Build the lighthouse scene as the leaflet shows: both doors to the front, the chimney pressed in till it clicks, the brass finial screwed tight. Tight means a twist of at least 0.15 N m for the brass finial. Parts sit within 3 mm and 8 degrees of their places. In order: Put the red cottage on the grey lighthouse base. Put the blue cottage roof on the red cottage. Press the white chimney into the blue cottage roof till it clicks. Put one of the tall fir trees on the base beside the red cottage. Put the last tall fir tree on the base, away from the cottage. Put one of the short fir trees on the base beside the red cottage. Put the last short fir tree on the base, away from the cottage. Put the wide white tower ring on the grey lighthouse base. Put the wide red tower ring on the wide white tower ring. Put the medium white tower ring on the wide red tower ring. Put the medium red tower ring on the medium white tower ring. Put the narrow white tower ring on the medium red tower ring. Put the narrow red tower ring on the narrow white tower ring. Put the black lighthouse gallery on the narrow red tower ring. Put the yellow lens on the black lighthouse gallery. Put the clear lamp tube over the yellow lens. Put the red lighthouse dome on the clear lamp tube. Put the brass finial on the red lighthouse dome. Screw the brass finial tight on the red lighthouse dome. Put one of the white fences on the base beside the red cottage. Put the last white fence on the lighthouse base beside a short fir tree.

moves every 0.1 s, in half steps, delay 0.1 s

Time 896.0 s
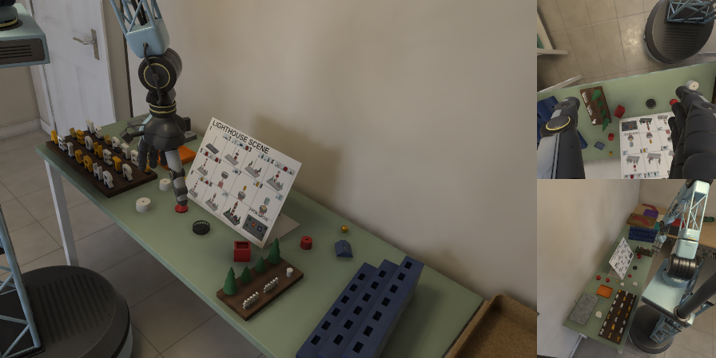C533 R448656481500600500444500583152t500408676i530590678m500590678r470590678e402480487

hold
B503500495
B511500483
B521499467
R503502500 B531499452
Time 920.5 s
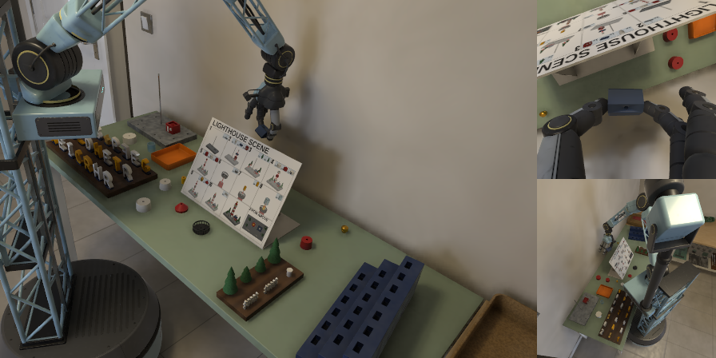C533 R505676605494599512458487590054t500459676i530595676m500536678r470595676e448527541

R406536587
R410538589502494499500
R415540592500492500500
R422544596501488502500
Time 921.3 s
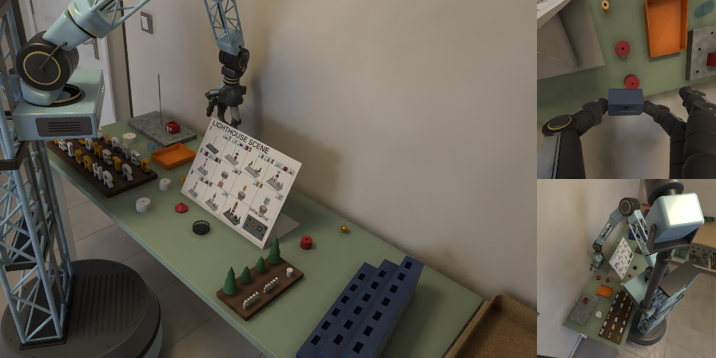C533 R469693645493599511445487582054t500459676i530595676m500536678r470595676e448530575

R406520590500488500500
R406522587500488500500
R406522587501490502500
R406518587501490502500
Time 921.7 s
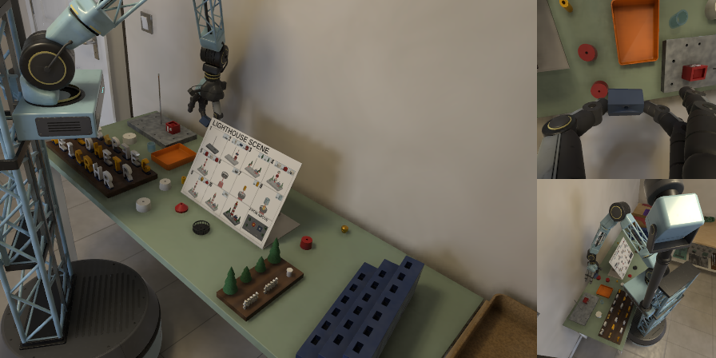C533 R448698663491599510438487577054t500459676i530595676m500536678r470595676e443532594

R407516588500490500500
R406520590502490499500
R406524587502490499500
R409530584500490500500
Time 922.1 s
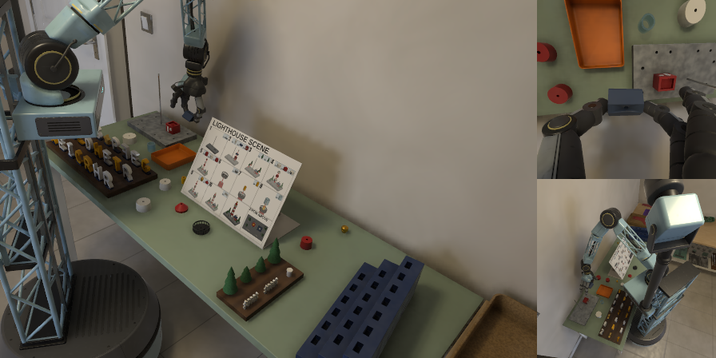C533 R428702681491599510432487573054t500459676i530595676m500536678r470595676e434535613

R413536583500492500500
R425544573501494502500
R439544558503494500500
R464540534
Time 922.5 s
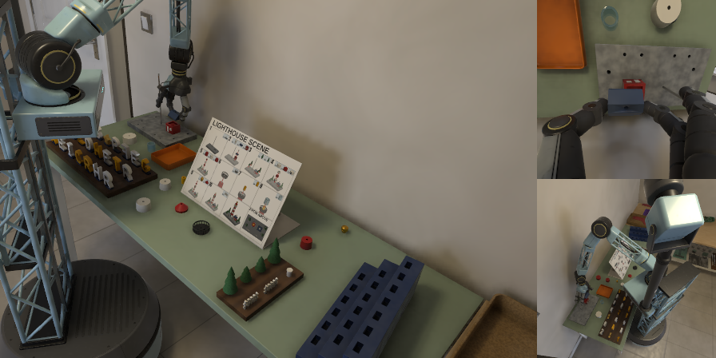C533 R412711696490599509429487569054t500459676i530595676m500536678r470595676e427544629

R482534516502498499500
R495520504
hold
hold
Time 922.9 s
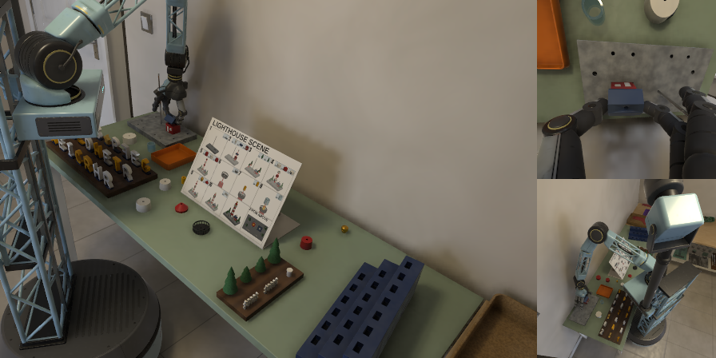C533 R410716699490599509428487568054t500459676i530595676m500536678r470595676e425547634

hold
hold
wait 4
R500506500500498500500
R500512500
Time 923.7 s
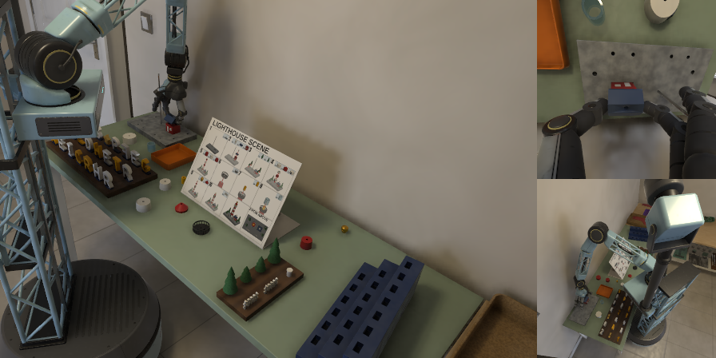C533 R410716699490599510428486568054t500459676i530595676m500536678r470595676e425547634

R500514500500498500500
R500512500
R500512500
R500512500
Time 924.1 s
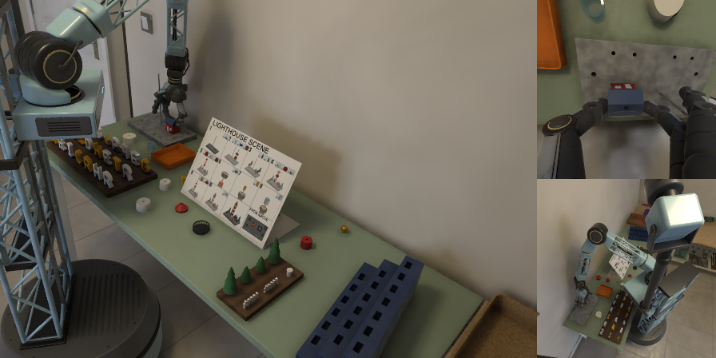C533 R410719699490599509427486567054t500459676i530595676m500536678r470595676e425550635

R500508500
hold
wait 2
R500500500
hold
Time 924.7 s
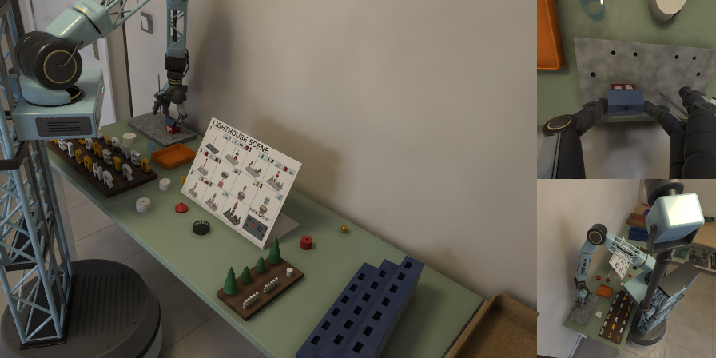C533 R410720699491599509427487567053t500459676i530595676m500536678r470595676e425550636

hold
hold
R500500500
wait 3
R502502499t500506499m500492498
R502502499500502500500t500502500m500498500
R502502499t500499500m500501500
R502502499501500502500
R502502499501498502500t500498500
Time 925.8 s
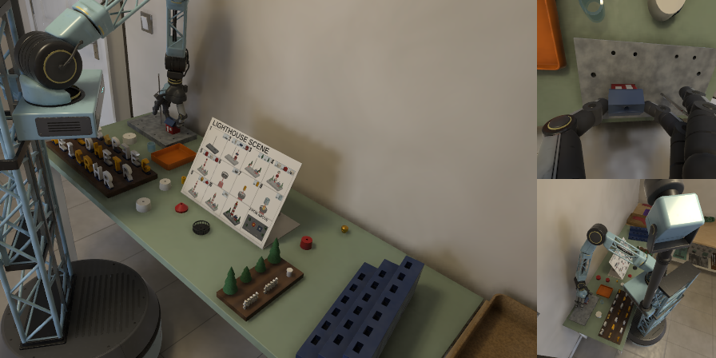C533 R410720699491599509428487568055t500459676i530595676m500537678r470595676e425550636

Rm500501500
Rt500496500m500503500
Rt500495500i500511494m500507500r500511494
Ri500517491m500506500r500517491
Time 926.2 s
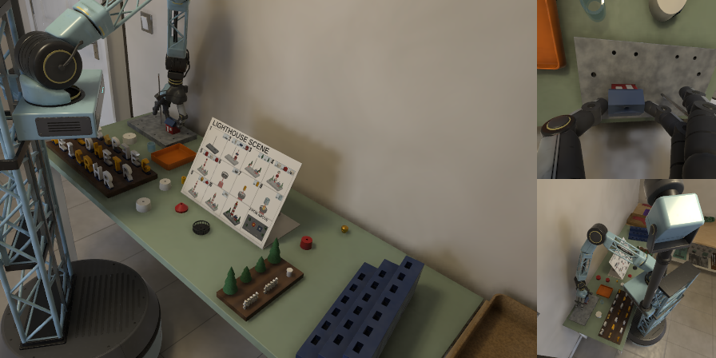C533 R410720699490599510427486567060t500456676i530595676m500539678r470595676e426551635

Rt500498500i500519489m500504500r500519489
Ri500516489m500501500r500515489
Ri500512491r500509493
R500488500i500510492r500510492
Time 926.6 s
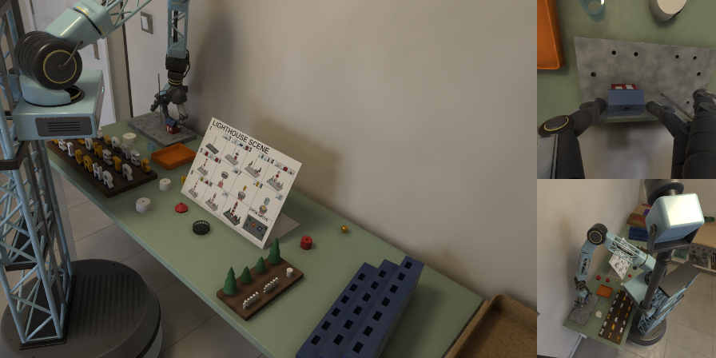C533 R410720698490599510427486567067t500453676i530616664m500544678r470616665e426551635

R499470498
R500440497t500503500i500503497m500497500r500505496
R502412496t500507500m500493500
R506390492498502501500t500510500m500490500
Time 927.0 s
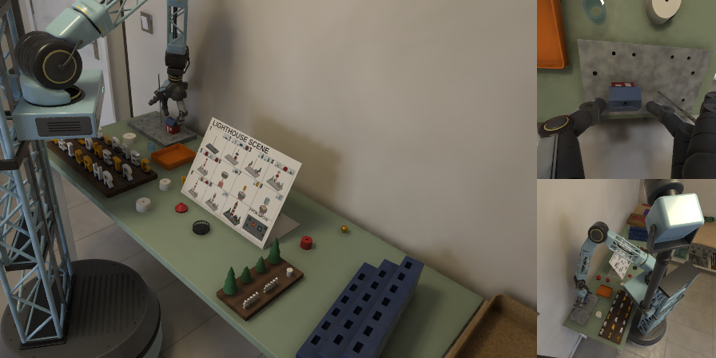C533 R410711698490599510427486567065t500454676i530623658m500543678r470624657e425542629

R512378484498504501500t500512500m500488500
R522376470498508501500t500512500m500488500
R532380454498510501500t500502500m500497500
R543398434498514501500t500505499i500501499m500493498r500498501
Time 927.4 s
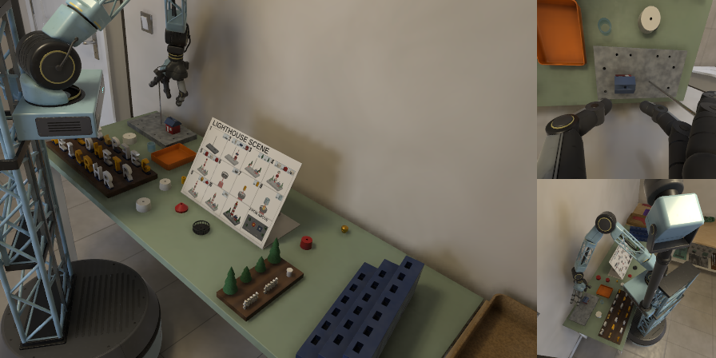C533 R413690695491599510429486569043t500465676i530621660m500531678r470624658e424529617

R554420419497518503500t500502500i500504497m500498500r500501499
R561448405497520503500t500501500m500499500
R563476393497522503500t500503499i500503497m500496499r500503497
R562498385497522503500t500501500i500502498m500499500r500503497
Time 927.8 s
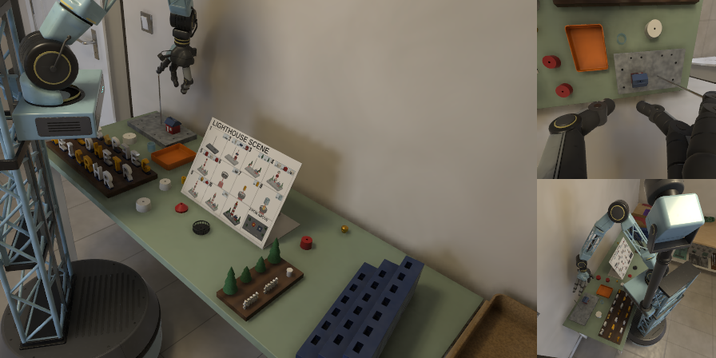C533 R425672677491599511440486579036t500468676i530623658m500527678r470622659e423514593

R561512387496522501500
R555520386497520500500t500503500i500499501m500497500r500503498
R544520383497518500500t500500501i500501499m500501501r500504496
R535516375497514500500t500500501m500499500
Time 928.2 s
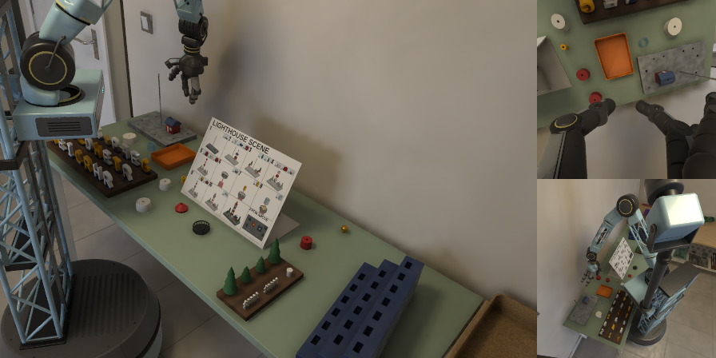C533 R437674653492599511453487587031t500470675i530624658m500525677r470622660e425510579

R526510371499512498500t500501500i500501499m500502500
R515504371499508498500m500501500
R506498370497504497500
R509494373t500501500
